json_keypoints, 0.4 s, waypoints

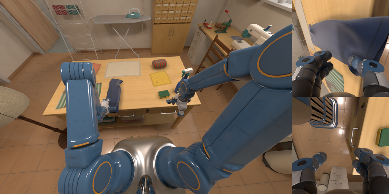R 328 -231 1052, 0 0 -100, 100 0 0, 56, tips 0 -40 116, 15 39 118, -15 39 118. L 468 277 905, 72 0 -69, -69 0 -72, 33, tips 0 28 116, 15 -27 117, -15 -27 117. Camera 51 -5 1612, 56 -4 -83, -7 -100 0
{"right": {"points": [328.2, -231.5, 1171.6, 290.1, -231.4, 1051.5, 366.5, -231.2, 1051.6], "thumb": [0.0, -40.2, 116.2], "index": [15.3, 38.7, 117.5], "middle": [-15.3, 38.8, 117.6]}, "left": {"points": [381.0, 277.3, 987.8, 449.4, 277.2, 885.7, 486.2, 277.3, 924.2], "thumb": [0.0, 28.5, 115.7], "index": [15.3, -27.4, 117.0], "middle": [-15.3, -27.4, 117.5]}}

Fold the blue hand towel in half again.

{"right": {"points": [328.3, -231.1, 1171.6, 290.3, -231.0, 1051.6, 366.5, -230.8, 1051.6], "thumb": [0.0, -39.6, 116.1], "index": [15.3, 38.8, 117.5], "middle": [-15.3, 38.9, 117.6]}, "left": {"points": [376.9, 276.1, 999.4, 443.5, 275.7, 895.5, 483.3, 275.9, 936.9], "thumb": [0.0, 32.7, 116.6], "index": [15.3, -27.7, 117.0], "middle": [-15.3, -27.5, 117.7]}}
